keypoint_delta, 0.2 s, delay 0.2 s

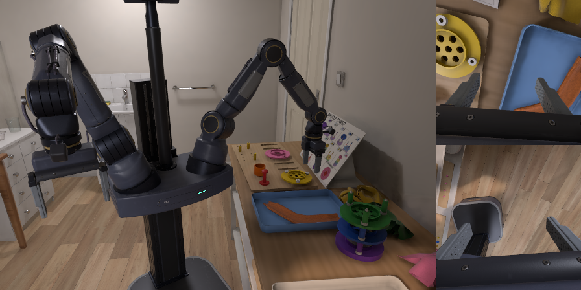R -309 311 525, 0 100 0, -87 0 -50, 110. L 385 505 1113, 0 100 0, 23 0 -97, 81. Base. Camera 1410, -1 34 94, 100 3 0

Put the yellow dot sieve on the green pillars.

R500500500500500500500500500 L486536593508501488492500515 B500500500
